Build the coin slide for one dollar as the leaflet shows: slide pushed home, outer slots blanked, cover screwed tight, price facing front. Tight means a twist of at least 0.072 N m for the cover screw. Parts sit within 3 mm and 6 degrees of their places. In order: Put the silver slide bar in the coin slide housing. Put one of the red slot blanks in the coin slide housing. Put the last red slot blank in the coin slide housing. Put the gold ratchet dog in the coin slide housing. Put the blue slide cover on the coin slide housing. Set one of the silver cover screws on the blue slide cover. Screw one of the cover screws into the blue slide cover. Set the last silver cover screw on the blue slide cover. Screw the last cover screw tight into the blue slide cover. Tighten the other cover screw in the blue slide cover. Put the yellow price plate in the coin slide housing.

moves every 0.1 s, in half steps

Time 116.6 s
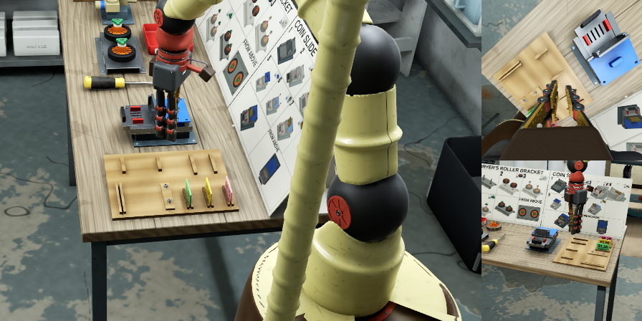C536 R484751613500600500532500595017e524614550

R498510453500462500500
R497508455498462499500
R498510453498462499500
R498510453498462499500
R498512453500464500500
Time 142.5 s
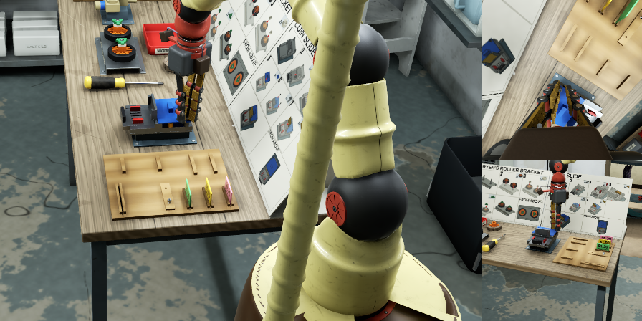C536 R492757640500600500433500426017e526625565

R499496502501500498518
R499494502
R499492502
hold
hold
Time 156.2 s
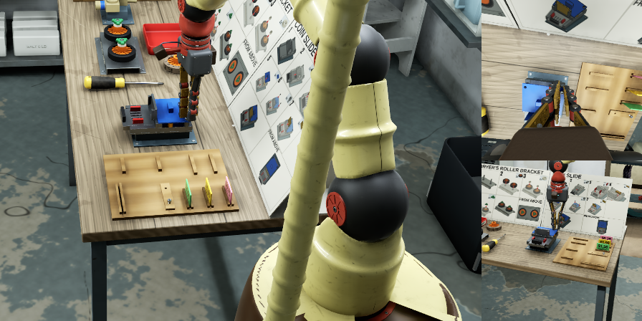C536 R495757641500600500537500407007e527626566

R499506497500540500500
R499506497500540500500
R498506499500540500500
R497506498501538498500
R497506498498538499500
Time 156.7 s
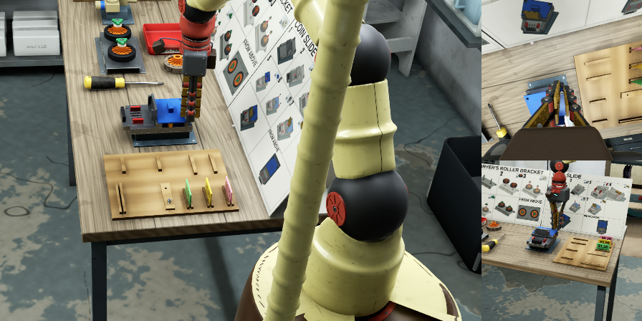C536 R495757641500600501502501400007e527625566

R497506498498540499500
R497506498500540500500
R497506498501538498500
R497506498501538498500
R497506498498540499500
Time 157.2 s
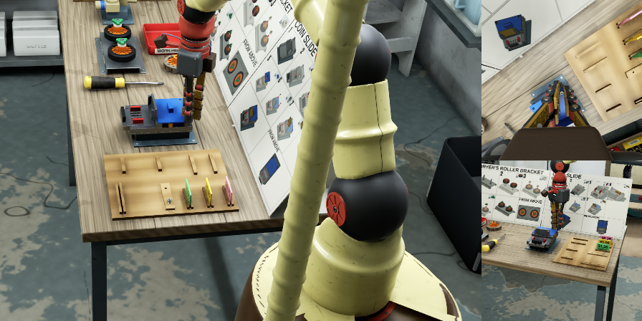C536 R495757640500600501467501406007e527625565

R496506499498540499500
R496506499500540500500
R496506499500538500500
R496506499500538500500
R496506499500540500500
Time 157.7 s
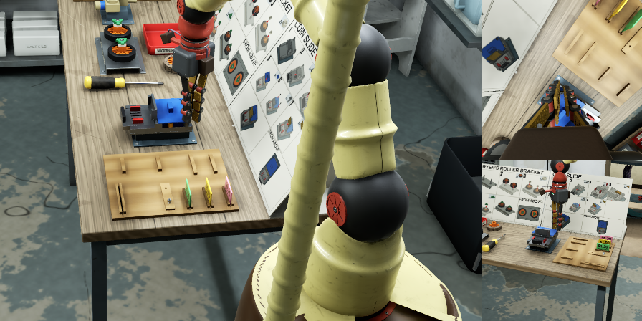C536 R494757639500600501436500423007e527625565

R496506499500538500500
R496506499498524499500
hold
hold
R497504501500500500507
R497502501500500500521
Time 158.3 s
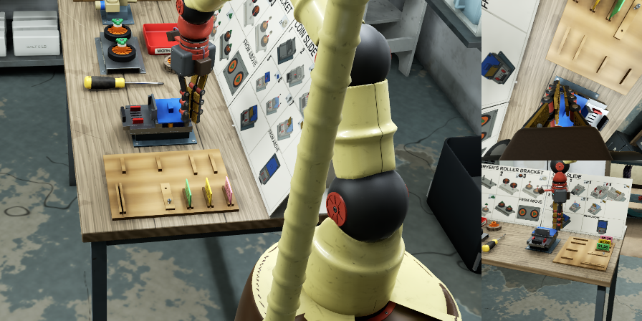C536 R494757639500600500423500436007e526625565

hold
hold
hold
hold
hold
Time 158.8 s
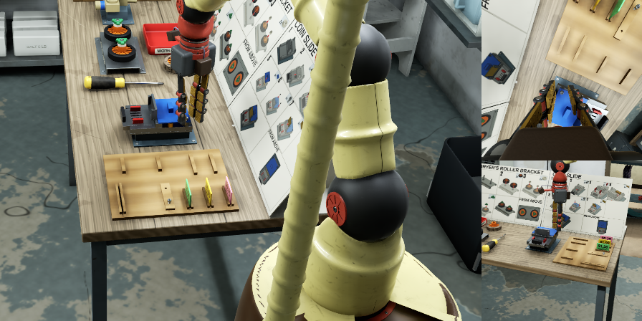C536 R494756639500600500423500436028e526625565

R497504501500492500500
R497504501500456500500
R497502501501414498500
R497502501501392498500
R496504499500390500500
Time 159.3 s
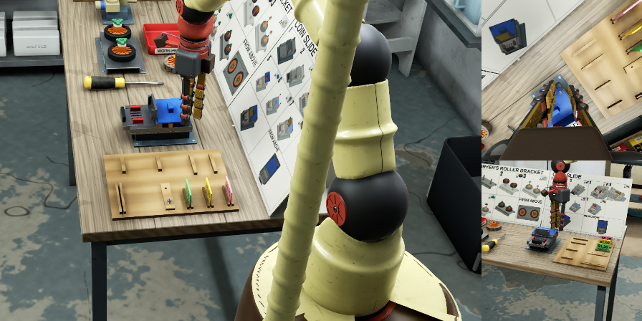C536 R494756639500600501473501404028e526624564

R494504501498390499500
R496504502498388499500
R496504502498388499500
R497504501500390500500
R497502501500390500500
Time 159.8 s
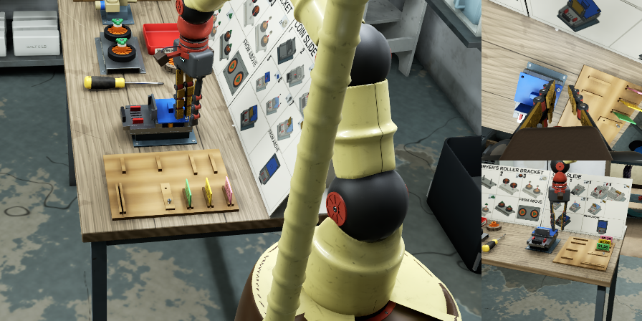C536 R494756639500600501566501425028e526625565

R497502501500388500500
R497504501500388500500
R499504502498390499500
R499504502498390499500
R496504502500388500500
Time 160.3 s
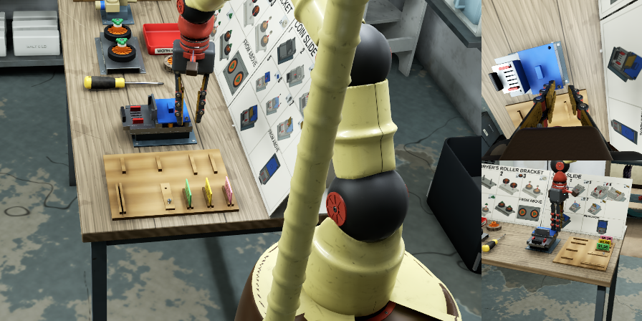C536 R494756640500600500599501514028e527625565

R496504502500388500500
R497504501500390500500
R497504501500390500500
R497504501501388498500
R496502502501388498500
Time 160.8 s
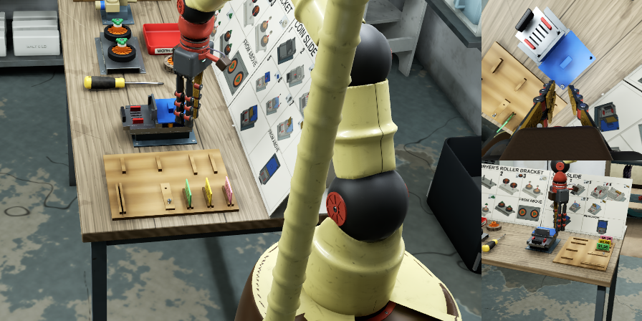C536 R494756640500600500542500591028e527625565

R494504501500390500500
R496504502498390499500
R497504501500388500500
R497502501500388500500
R497504501500390500500
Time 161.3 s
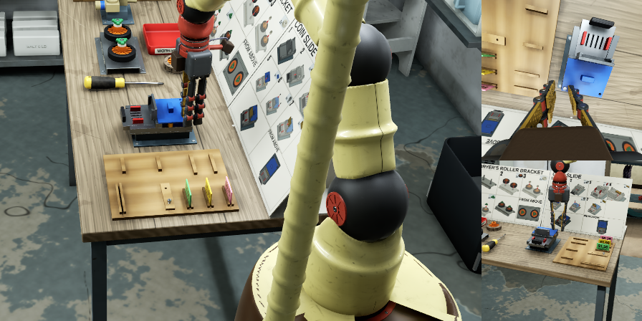C536 R494756639500600500447500585028e527625565

R497504501500390500500
R497504501500390500500
R497502501500388500500
R496502499501394498488
R494504501501418498500
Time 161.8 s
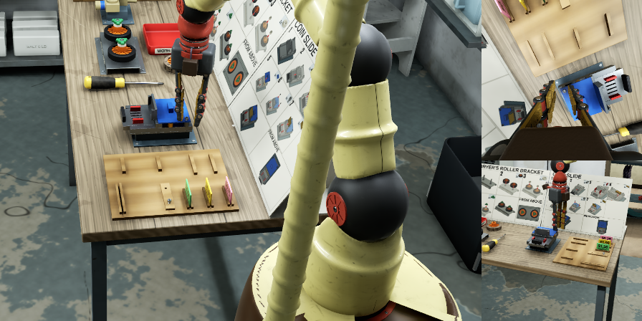C536 R494756639501600501400501505028e527625565

R493504500500444500500
R493506500498458499500
R493506500498464499500
R494506501500478500500
hold
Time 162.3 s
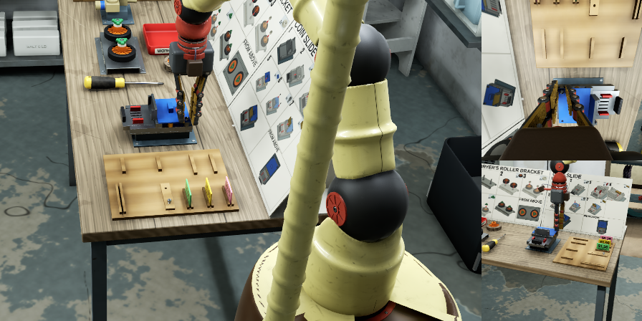C536 R493757639500600501403501474016e526625565

R497502501500498500500
hold
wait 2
R497504501500500500490
Re517490511
hold
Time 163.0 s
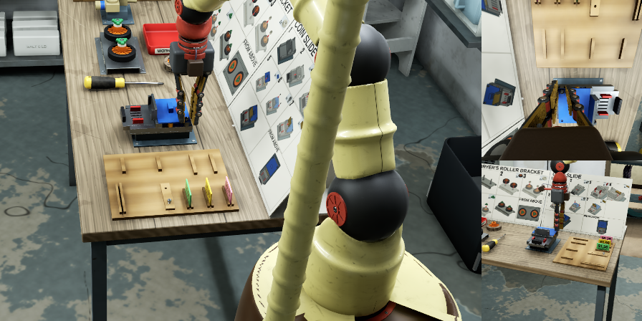C536 R493756639500600501404500473016e526625565

hold
hold
hold
hold
hold
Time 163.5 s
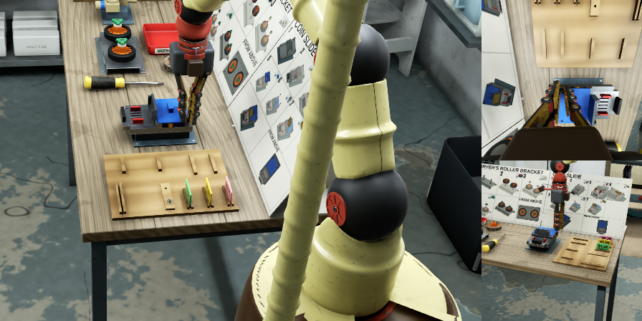C536 R493757639500600501404500473008e526625565

hold
hold
R497504501500510500500
R494504501500524500500
R494504501498534499500
R494504501498538499500
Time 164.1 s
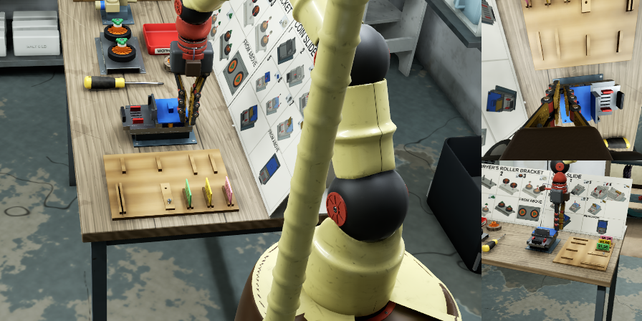C536 R493757639500600500401500487007e526625565

R494504501500540500500
R494504501500540500500
R494504501500540500500
R494502501500540500500
R494502501500538500500
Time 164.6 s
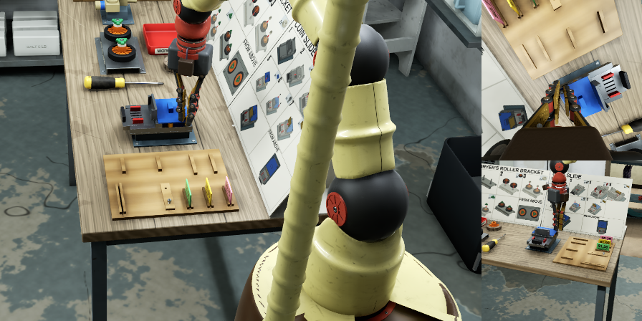C536 R492757639500600500403500523007e526625565

R494502501500538500500
R494502501500540500500
R494502501501540498500
R493502503501538498500
R493504503500538500500
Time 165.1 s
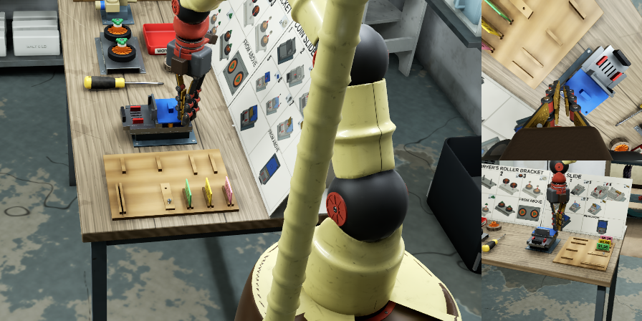C536 R492757639501600500417500555007e525625565

R495504504499538502500
R495504504500540500500
R495504504500540500500
R495502504500538500500
R495502504500538500500
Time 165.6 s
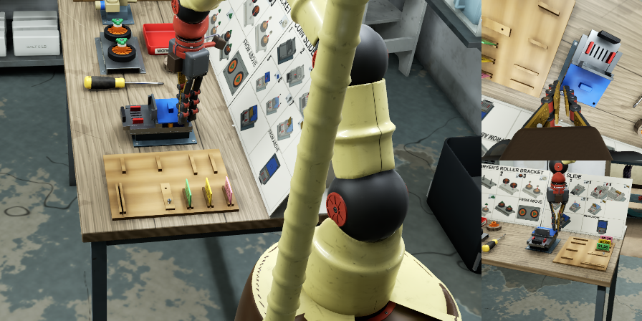C536 R491757640500600500441500581007e525626565

R495502504500538500500
R495502504500540500500
R498504503500540500500
R498504503500538500500
R498504503500538500500
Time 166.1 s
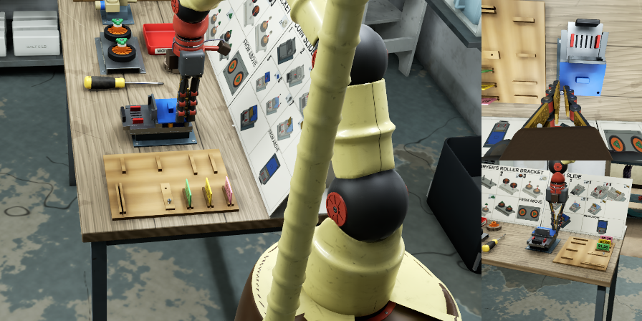C536 R491757640500600500472500596007e525626566

R498504503500540500500
R498504503501540498500
R498504503501538498500
R498504503500538500500
R498502503500538500500
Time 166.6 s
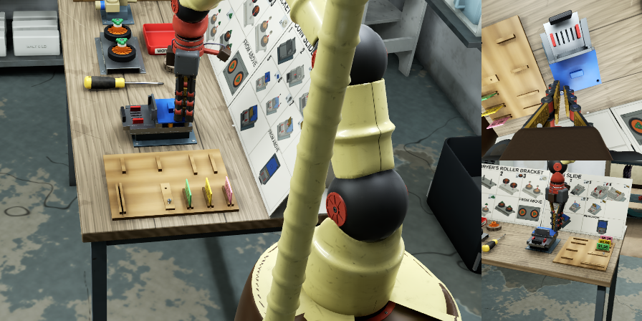C536 R491757641500600500507500600007e525626566

R498502503498540499500
R498502503498540499500
R498502503500538500500
R498502503501538498500
R498502503501538498500
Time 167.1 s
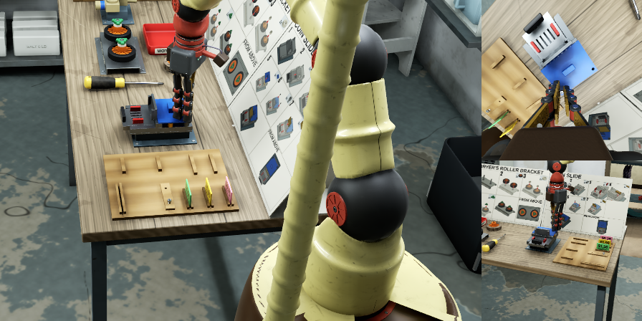C536 R491757642500600500542500591007e525626566

R499502504500538500500
R499504504500540500500
R499504504500540500500
R498502503501538498500
R499502502501538498500
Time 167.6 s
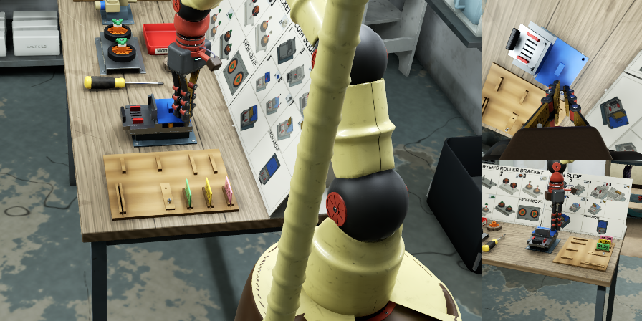C536 R492757642500600500570500571007e525627567

R501502503500540500500
R501502503500540500500
R501502503500538500500
R501502503501530498500
hold
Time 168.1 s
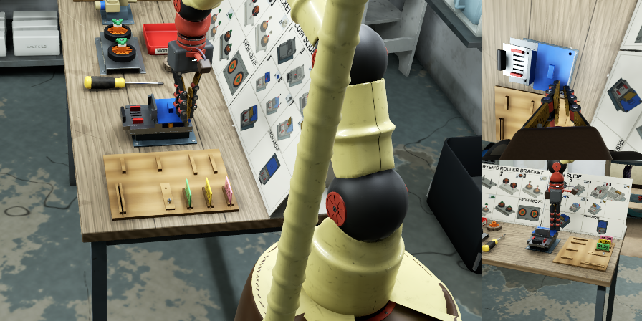C536 R492757642499600500590501544007e525626567

hold
R499502502498500499500
hold
hold
R499502502501514498500
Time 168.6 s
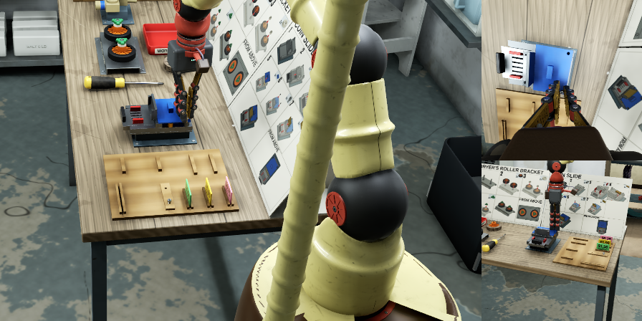C536 R492757642500600499591501542007e525627567

R499502502501530498500
R499502502500538500500
R501502503500540500500
R502504501500540500500
R500504500501540498500
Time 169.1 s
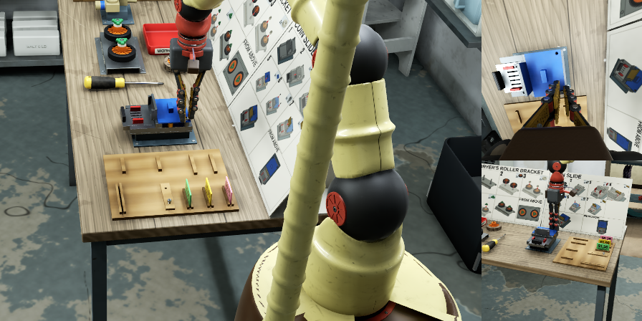C536 R493757643499600500599501511007e526626567

R500504500501540498500
R500504500498540499500
R500504500498540499500
R500504500500538500500
R500504500501538498500
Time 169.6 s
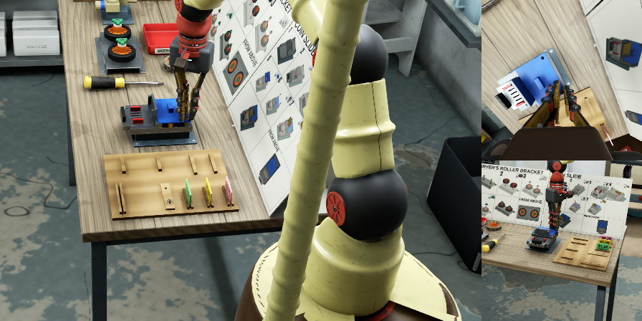C536 R493757642499600500597501475007e526626567

R500504500500540500500
R500504500498540499500
R500504500498540499500
R500504500501540498500
R500504500501540498500
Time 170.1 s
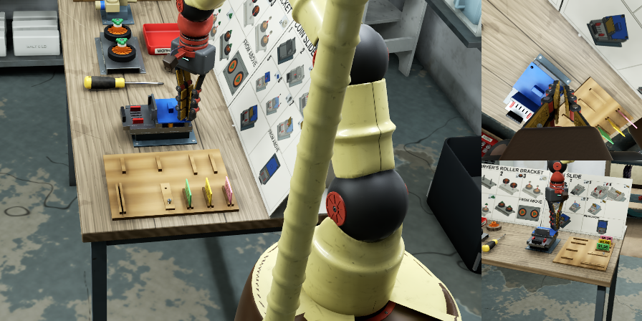C536 R494757642500600500582500443007e526626566

R498504499500538500500
R498504499498538499500
R498504499500540500500
R498502499500540500500
R498502499500540500500
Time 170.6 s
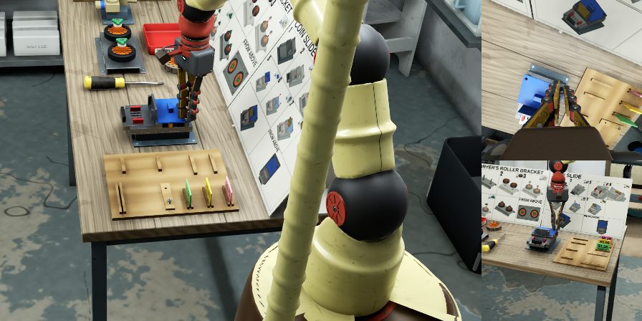C536 R494757642499600500557501418007e527626566

R498502499499540497500
R498502499499540497500
R498502499500540500500
R498502499500538500500
R498502499500538500500
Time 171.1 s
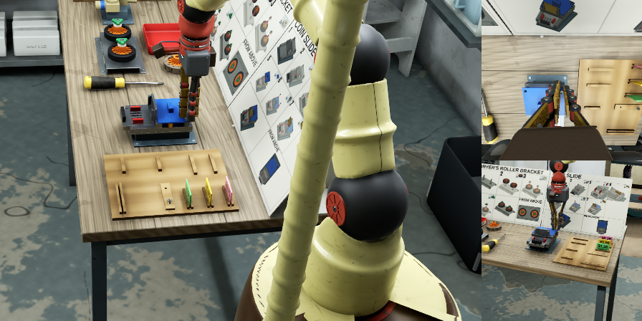C536 R495757641500600501524501403007e527625566

R498502499500540500500
R498502499500540500500
R497502498498540499500
R496502499498540499500
R496502499501540498500
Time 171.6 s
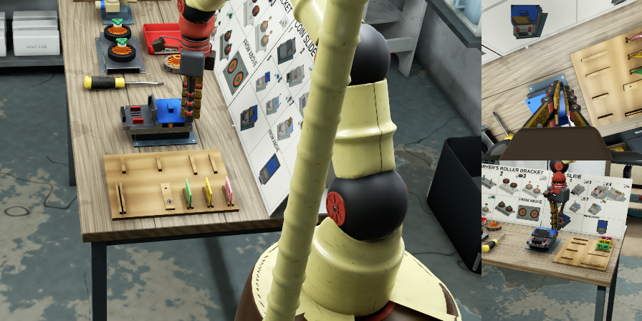C536 R495757640500600500488500401007e527625566

R496502499501540498500
R496502499500540500500
R496502499500540500500
R496502499500538500500
R494502498500538500500
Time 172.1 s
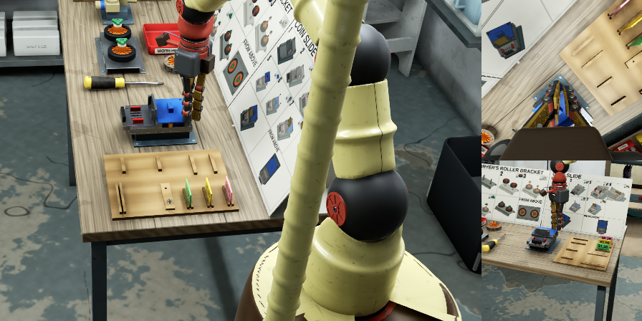C536 R494757640500600501454501411007e526625565

R494502498500540500500
R494502498500540500500
R494502498500540500500
R494502498500538500500
R496502499500524500500
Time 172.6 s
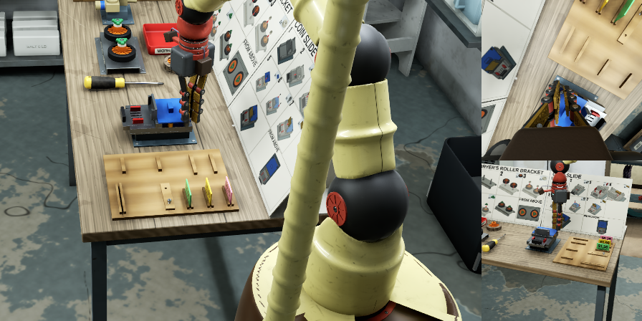C536 R494757639501600501426501433007e526625565

hold
hold
R497500501500500500506
R497498501500500500520
hold
hold
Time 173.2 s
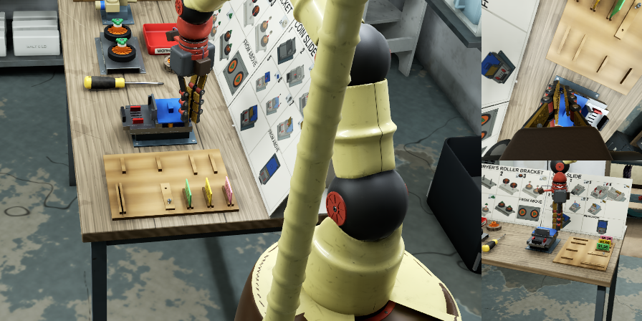C536 R494756639500600501423501436010e526625565

hold
hold
hold
hold
hold
hold
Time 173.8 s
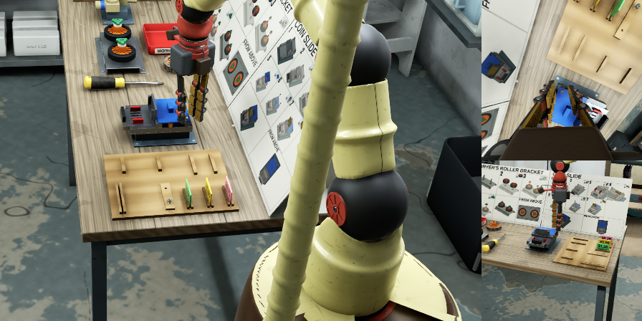C536 R494756639500600501423501436028e526624565

R496504499498456499500
R496504499498412499500
R497504501500390500500
R497504501500388500500
R497504501500388500500
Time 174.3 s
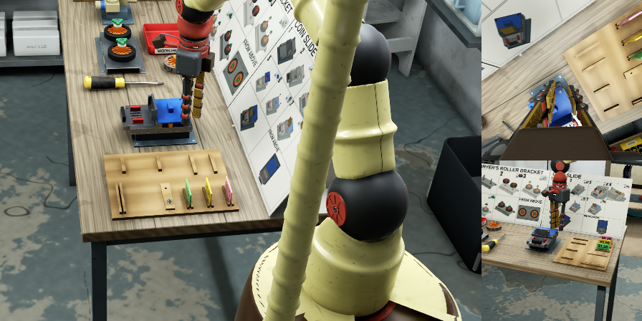C536 R494756639500600501482501402027e526624565

R497504501498388499500
R499502502498390499500
R499502502500390500500
R497502501500390500500
R496504499500388500500
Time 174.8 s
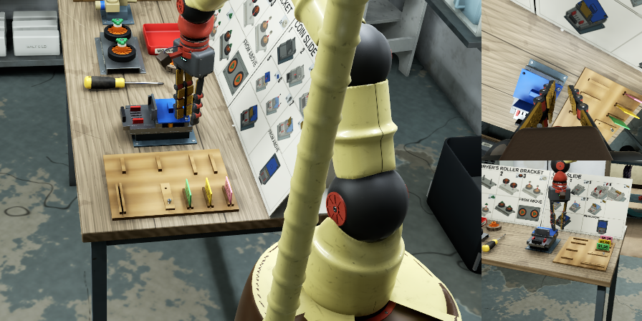C536 R494756639500600501573501431027e527624564

R494504501498388499500
R496504502498388499500
R499504502500390500500
R499504502500390500500
R497504501500390500500
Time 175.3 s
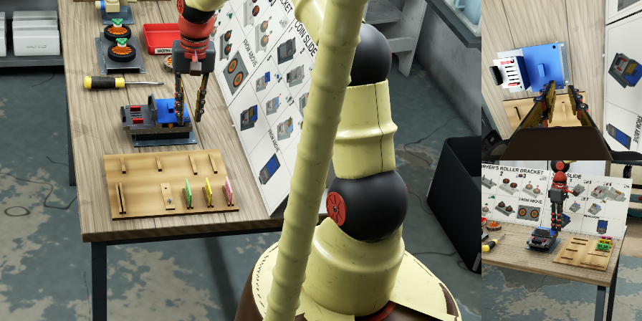C536 R494756640499600500597501524027e527624565

R494504501500388500500
R496504502500388500500
R497502501501388498500
R497502501501390498500
R497502501500390500500
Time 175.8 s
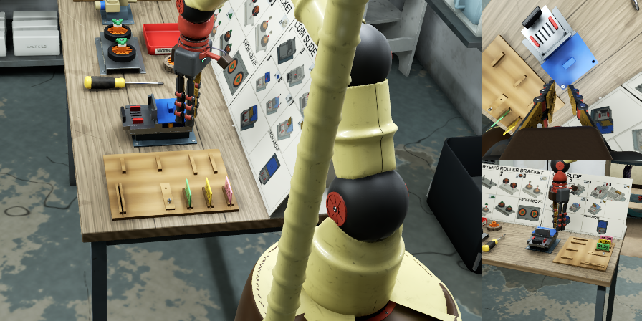C536 R494756640500600500533500594027e527624564

R497504501498390499500
R496504502500388500500
R494506501500388500500
R497504501500388500500
R497504501500390500500
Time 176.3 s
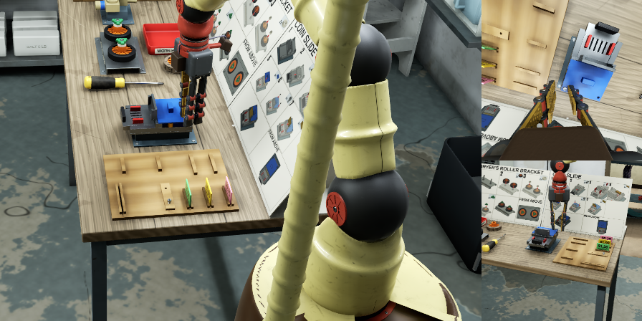C536 R494756639500600500438500579027e527625565

R497502501500390500500
R497504501500390500500
R497504501501394498488
R494506501501416498500
R493504500500442500500
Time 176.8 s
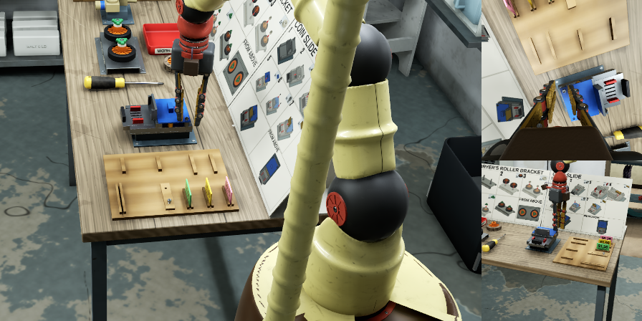C536 R494756639501600501400501499027e526625565

R493506500498458499500
R494506498500466500500
R494506498500478500500
hold
hold
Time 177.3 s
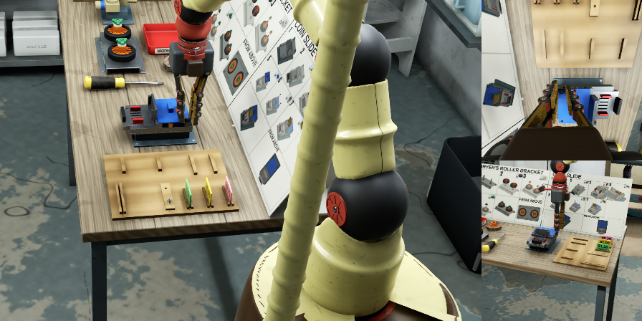C536 R493757639500600501404501474015e526625565

hold
R497504501500500500491
Re520490513
hold
hold
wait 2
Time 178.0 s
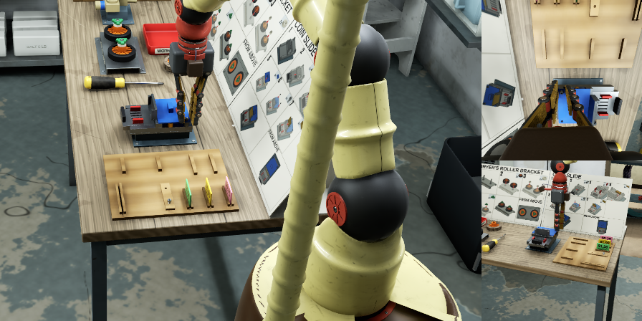C536 R493757639500600501403500474016e526624565

hold
hold
hold
hold
hold
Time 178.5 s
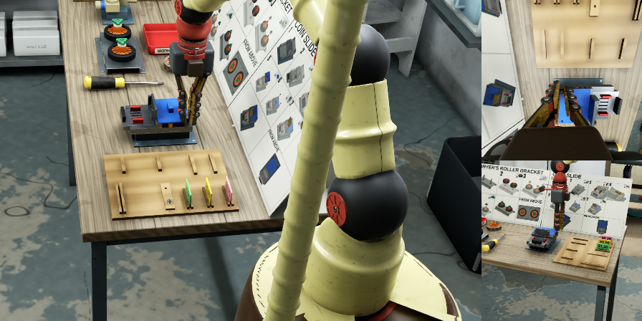C536 R493757639500600501403500474008e526624565

hold
R496502502498508499500
R494502501498524499500
R494502501500536500500
R493502503502540501500
R493502503500538500500
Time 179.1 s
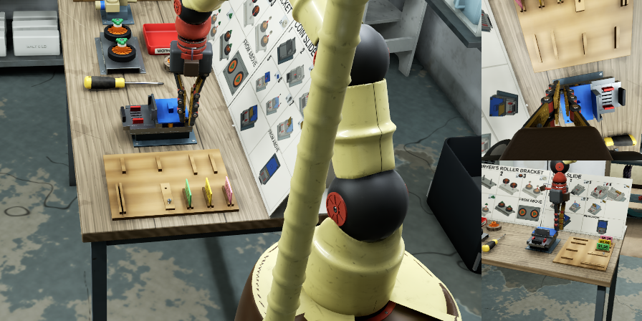C536 R493757639500600500400500495008e526625565

R493502503500538500500
R495502504500540500500
R495502504500540500500
R495502504500538500500
R495502504501538498500
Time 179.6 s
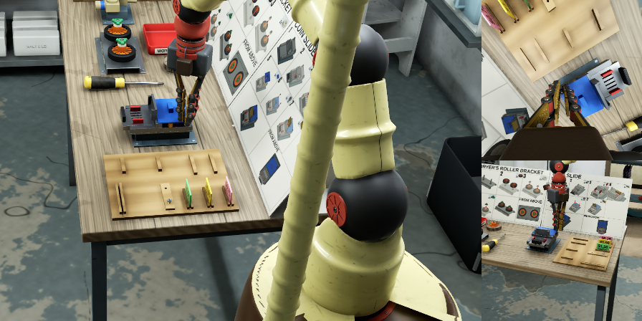C536 R492757639500600499405501530008e525625565

R495502504501540498500
R495502504502540501500
R497502505502538501500
R497502505500538500500
R497502505501540498500
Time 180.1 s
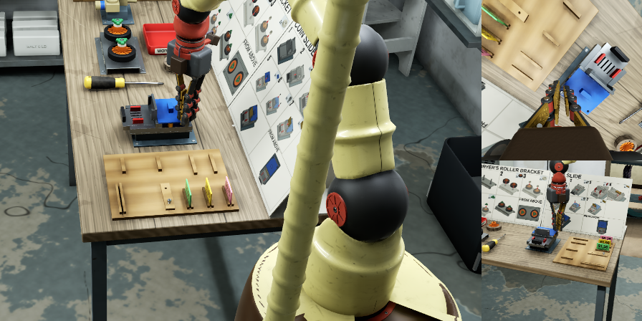C536 R491757639500600500421500561008e525625565

R497502505501540498500
R497502505501538498500
R497502505500538500500
R496502507500540500500
R496500507500540500500
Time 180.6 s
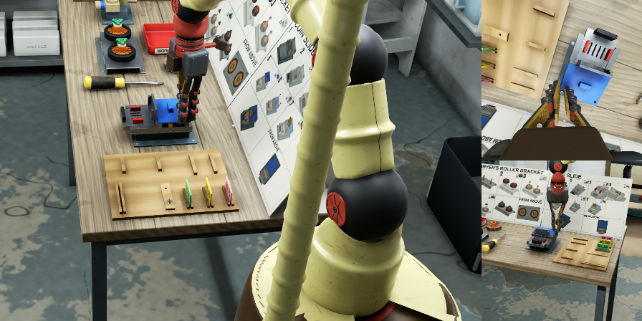C536 R491757640500600499447501585008e525626566

R496500507501538498500
R496502507501538498500
R496502507503540499500
R497502505503540499500
R497502505500538500500
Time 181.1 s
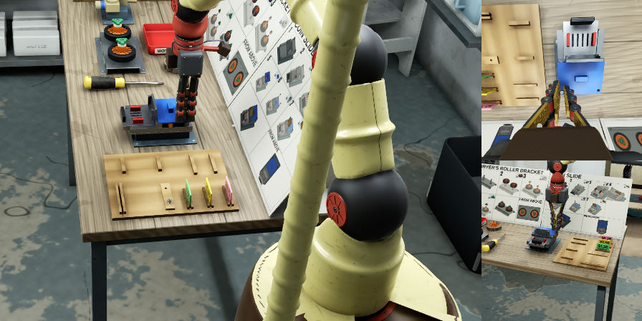C536 R491757640500600500480500598008e525626566

R497502505500538500500
R497502505500540500500
R497502505501540498500
R497502505501538498500
R497502505503538499500
